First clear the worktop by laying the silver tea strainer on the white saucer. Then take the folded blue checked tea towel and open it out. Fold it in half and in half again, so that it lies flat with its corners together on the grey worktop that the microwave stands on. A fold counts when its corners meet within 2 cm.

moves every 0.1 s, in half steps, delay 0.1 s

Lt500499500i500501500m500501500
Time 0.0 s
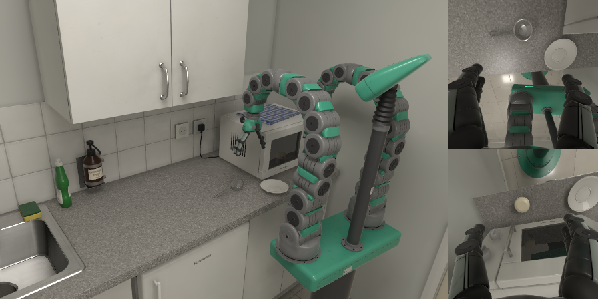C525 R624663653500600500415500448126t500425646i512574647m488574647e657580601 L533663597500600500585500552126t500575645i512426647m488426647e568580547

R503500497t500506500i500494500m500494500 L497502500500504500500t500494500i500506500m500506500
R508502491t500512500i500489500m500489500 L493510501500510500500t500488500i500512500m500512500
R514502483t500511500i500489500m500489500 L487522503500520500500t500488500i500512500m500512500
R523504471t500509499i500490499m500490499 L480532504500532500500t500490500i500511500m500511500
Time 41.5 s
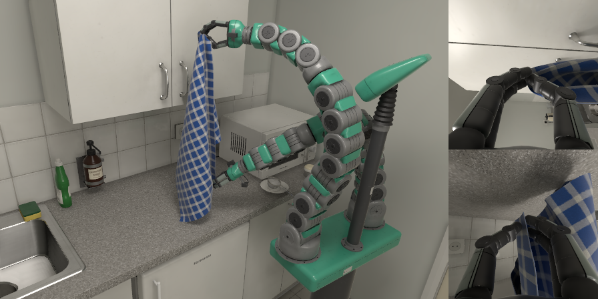C525 R493689565425562523470500405001t500491646i512509647m488509647e598612545 L480536563408500540500600501000t500513644i512506644m488500646e581573499

Rt500506500i500494500m500494500
R500502500t500507499i500493499m500493499
Rt500508496i500492497m500493497
Rt500515492i500487494m500487494
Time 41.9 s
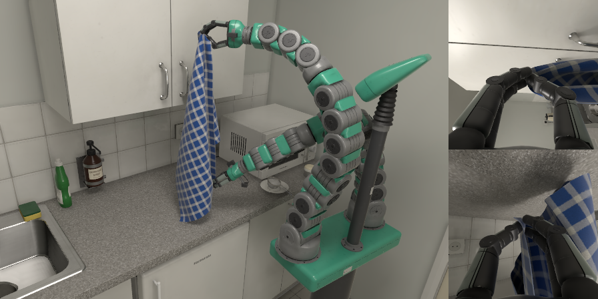C525 R493689565425562523470500405000t500493647i512506649m488506648e598612545 L480536563408500540500600501000t500513644i512506644m488500646e581573499

Rt500521489i500483492m500483492
Ri500483492
Rt500520490
hold
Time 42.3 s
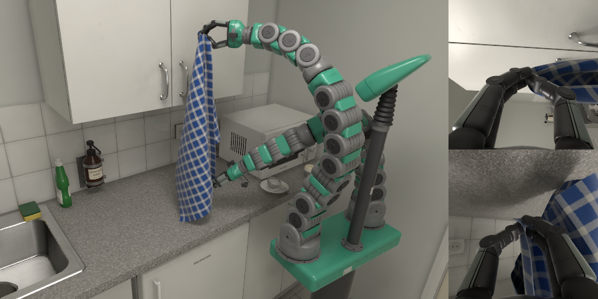C525 R493689565425562523470500405000t500494646i512505648m488505648e598612545 L480536563408500540500600501000t500513644i512506644m488500646e581573499

hold
hold
hold
hold
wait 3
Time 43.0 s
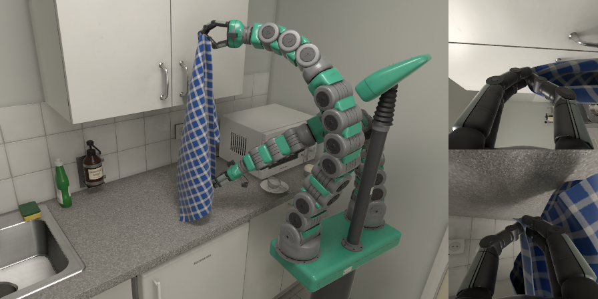C525 R493689565425562523470500405000t500494646i512505648m488505648e598612545 L480536563408500540500600501000t500513644i512506644m488500646e581573499

hold
hold
hold
hold
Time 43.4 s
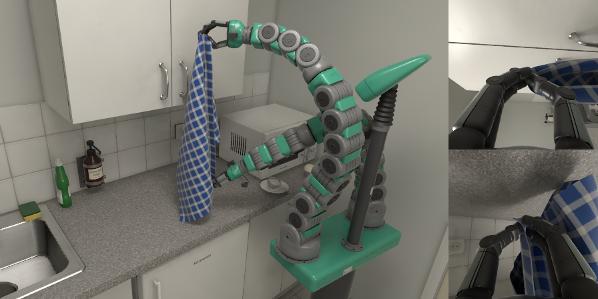C525 R493689565425562523470500405000t500494646i512505648m488505648e598612545 L480536563408500540500600501000t500513644i512506644m488500646e581573499

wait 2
R509492505502498499500 L494506489505496496500
R522482511503496495500 L488512476511490491500
R538466518508494491500 L481522458519484482500
R553454524510490487500 L474530443527480476500
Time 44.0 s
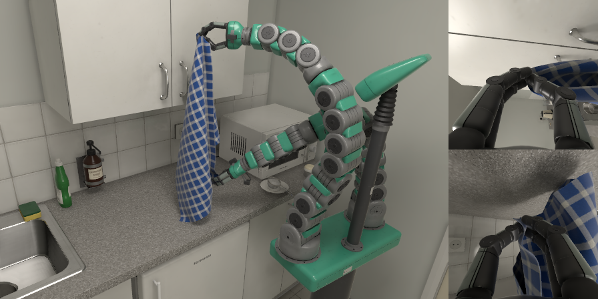C525 R496687567426563523472502404000t500494646i512505648m488505648e600610547 L478538559406502535505600507000t500513644i512506644m488500646e582573500

R567442531512488483500m500484492e556436581 L467538429534474469500
R575432532515486480500e565436589 L461544418539468465500
R579432533516486479500 L459548415540466464500
R578428532513484479500 L460550416542466466500
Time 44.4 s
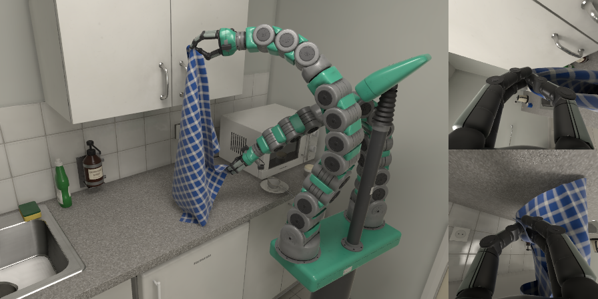C525 R512674573432569522483515403000t500495646i512505648m488505648e613598562 L470547542403517519523591535000t500513644i512506644m488500646e582572501

R573426528512482480500 L458560418542464466500
R569422524509482482500 L458566421540462470500e465496511
R565422516506482482500 L461574424538460471500e462500508
R561420512504480483500 L462576425540458473500
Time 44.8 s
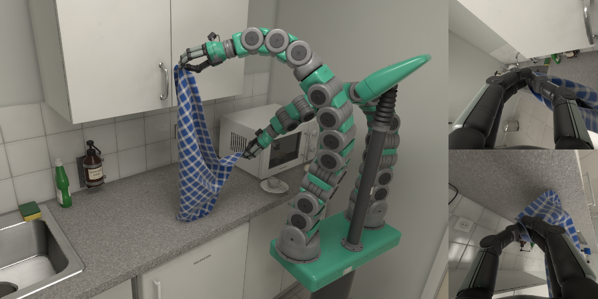C525 R528659579438576518499523403000t500495646i512505648m488505648e628589580 L461561525407537504529568567000t500513644i512506644m488500646e576571502

R560422510503478482500 L460580426541458474500
R559420509502478483500 L459580428539460475500
R559422506503478485500 L462582428538460474500
R557426503504478483500 L466582427538458474500
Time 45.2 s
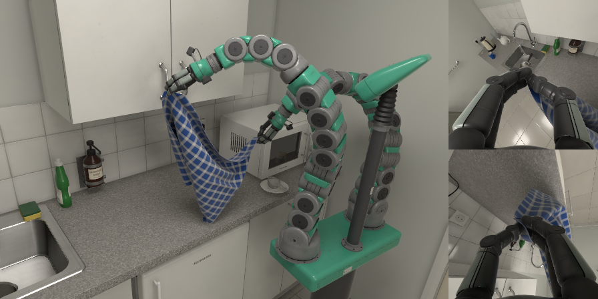C525 R541642580444582509518523404000t500495646i512504648m488505648e639584594 L453579508417555492517539590000t500513644i512506644m488500646e566572502

R557436494506478485500 L476576427541456477500
R557442487507480486500 L486576429541456477500
R556452477507480486500 L498572429539456478500
R554460468508480488500 L507568430539454478500
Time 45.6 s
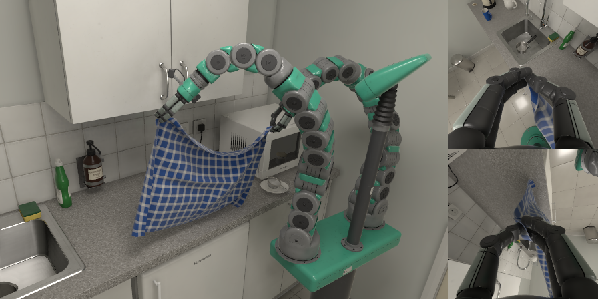C525 R554629579452588504536524410000t500495646i512504648m488505648e645580599 L449596492431572487491509599000t500513644i512506644m488500646e555573499

R555466463510480487500e510482484 L510566430539454478500
R554466461510480487500 L512568433538454480500
R547470466508482488500 L511560441533460483500
R538474471507484489500 L511550447529466484500
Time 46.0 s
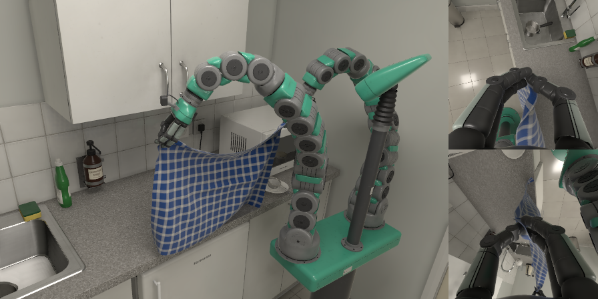C525 R567621570459591503553526419000t500495646i512504648m488505648e649576595 L452612476448585491455482588000t500513644i512506644m488500646e545578491

R529482479506488492500 L507536461521474488500
R519488485503494495500 L504524476512484493500
R509494495502498496500 L502514490506492495500
hold
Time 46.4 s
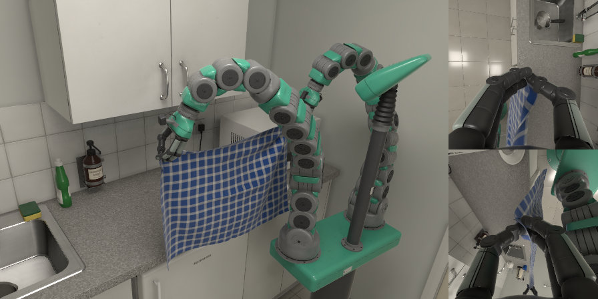C525 R571618567463593504558526423000t500495646i512504648m488505648e650574592 L453618470455589495443476578000t500513644i512506644m488500646e542580487

R500498500
hold
hold
hold
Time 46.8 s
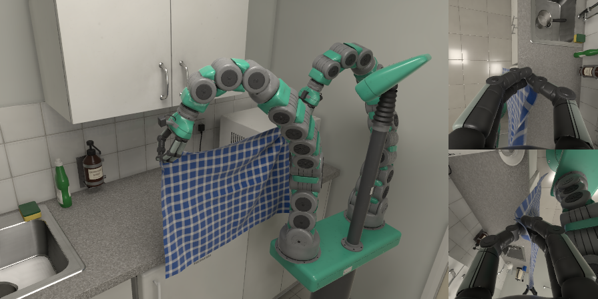C525 R571618567463593504558526423000t500495646i512504648m488505648e650574592 L453618470455589494442476578000t500513644i512506644m488500646e541580488

hold
hold
hold
hold
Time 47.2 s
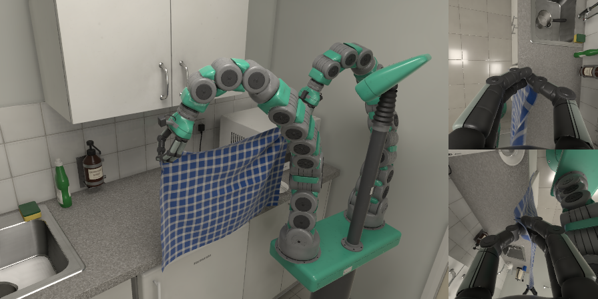C525 R571618567463593504558526423000t500495646i512504648m488505648e650574592 L453618470455589494442476578000t500513644i512506644m488500646e541580488

hold
hold
hold
hold
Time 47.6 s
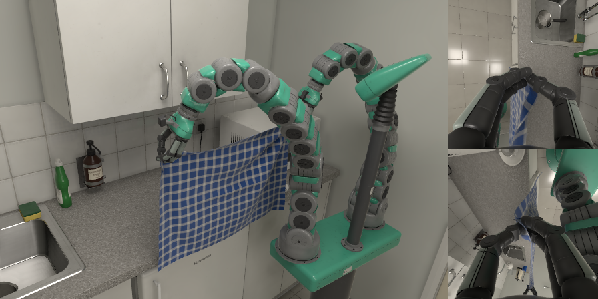C525 R571618567463593504558526423000t500495646i512504648m488505648e650574592 L453618470455589494442476578000t500513644i512506644m488500646e541580488

hold
hold
hold
hold
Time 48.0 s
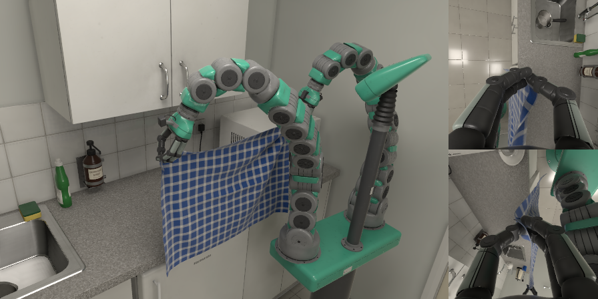C525 R571618567463593504558526423000t500495646i512504648m488505648e650574592 L453618470455589494442476578000t500513644i512506644m488500646e541580488

hold
hold
hold
hold
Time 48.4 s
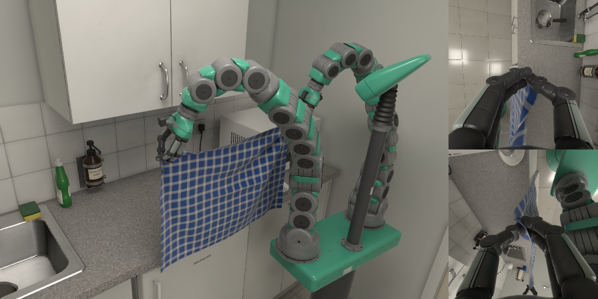C525 R571618567463593504558526423000t500495646i512504648m488505648e650574592 L453618470455589494442476578000t500513644i512506644m488500646e541580488

hold
hold
hold
hold
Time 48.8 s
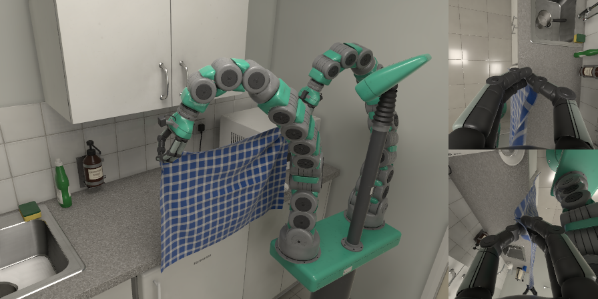C525 R571618567463593504558526423000t500495646i512504648m488505648e650574592 L453618470455589494442476578000t500513644i512506644m488500646e541580488

hold
hold
hold
hold
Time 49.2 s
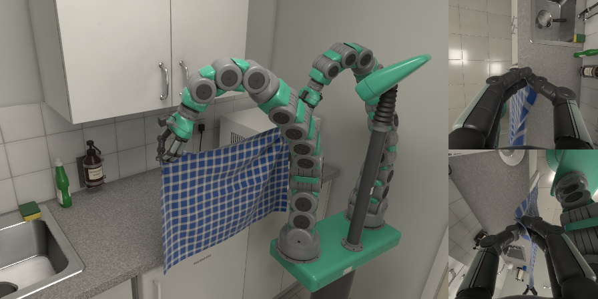C525 R571618567463593504558526423000t500495646i512504648m488505648e650574592 L453618470455589494442476578000t500513644i512506644m488500646e541580488

hold
hold
hold
hold
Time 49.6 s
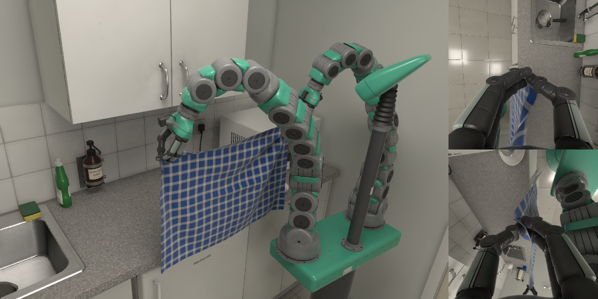C525 R571618567463593504558526423000t500495646i512504648m488505648e650574592 L453618470455589494442476578000t500513644i512506644m488500646e541580488

hold
hold
hold
hold
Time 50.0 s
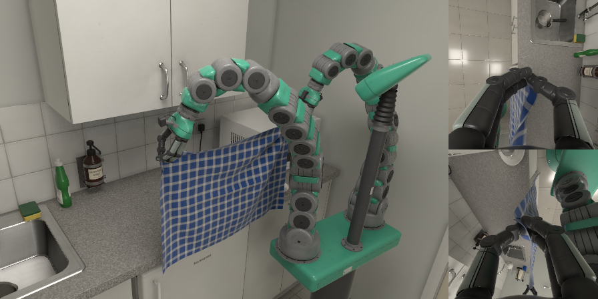C525 R571618567463593504558526423000t500495646i512504648m488505648e650574592 L453618470455589494442476578000t500513644i512506644m488500646e541580488

hold
hold
hold
hold
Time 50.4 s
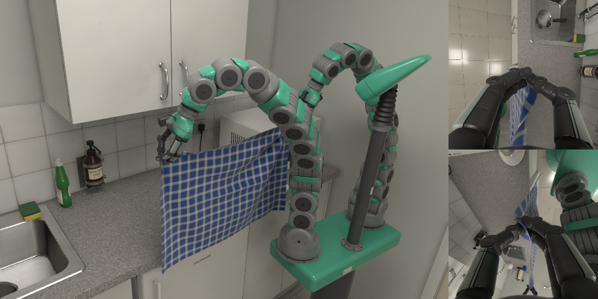C525 R571618567463593504558526423000t500495646i512504648m488505648e650574592 L453618470455589494442476578000t500513644i512506644m488500646e541580488

hold
R498512501 L498512501
R495530504500500497500 L495528504500500497500
R494552508502500493500 L492552506502500493500
R492572509502500490500 L489570509502500490500
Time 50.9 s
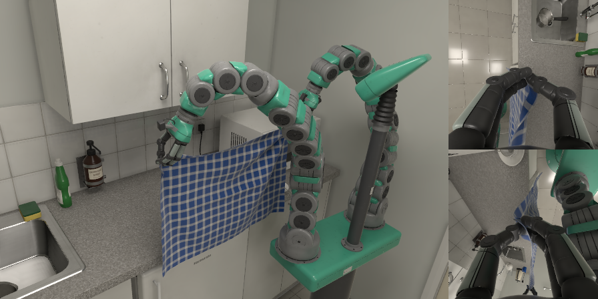C525 R571622568464593504559526423000t500495646i512504648m488505648e649575593 L453622471457590494442477578000t500513644i512506644m488500646e542580487

R490590513503500487500 L487588513504500489500
R486600514503500487500e462536523 L487604516504502489500
R486608514501500486500 L486608514505502488500
R486606517501500486500 L486606517505500488500
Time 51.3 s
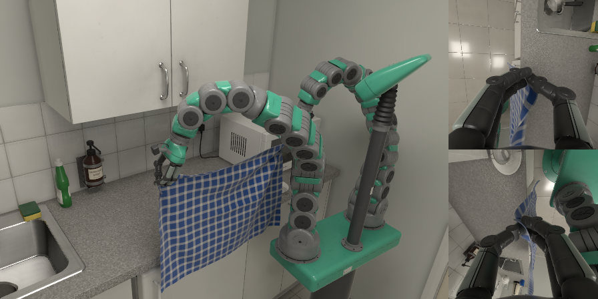C525 R568646571474596506561521424000t500495646i512504648m488505648e640583598 L450646474465594497440480578000t500513644i512506644m488500646e536588483

R484606518503500487500 L486606517504500489500
R481604521504502489500 L484604521504502489500
R477600529504502492500 L476598527504500492500e460542492
R471592537502500496500 L471594537503500497500e459542497
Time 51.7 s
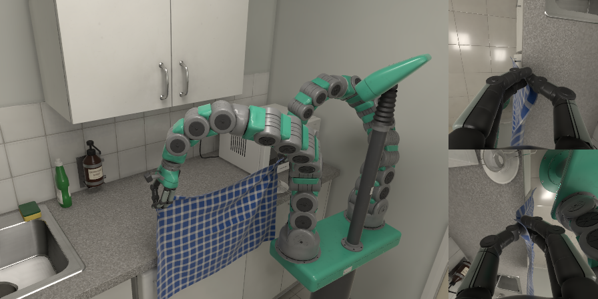C525 R564669576483598509562518423000t500495646i512504648m488505648e630592600 L446669479473596500439483577000t500513643i512506644m488500646e528596481

R463586546503500500500 L462588545
R457584551503500503500e463544525 L458584550503500503500
R455578558504500505500e465544526 L455580555502500506500
R450572562505500506500 L452572558504500507500
